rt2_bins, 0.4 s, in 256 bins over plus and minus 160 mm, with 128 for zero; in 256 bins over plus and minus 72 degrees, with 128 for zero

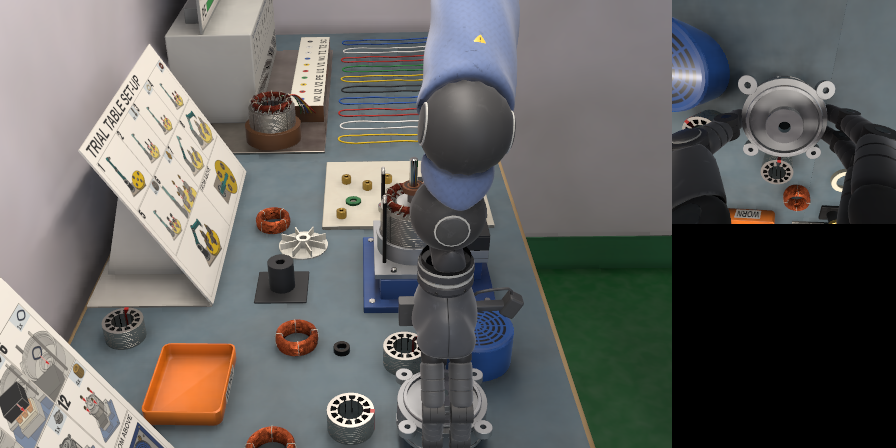R 539 109 49, -1 -1 -100, -35 94 0, 96, tips 0 -61 177, 15 59 178, -15 58 178. Base. Camera 383 782 727, 33 -78 -53, -93 -37 -3

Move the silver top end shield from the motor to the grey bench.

0 127 128 116 128 128 128 118 128 128 128 128 128 128 128 128 128 128 128 128
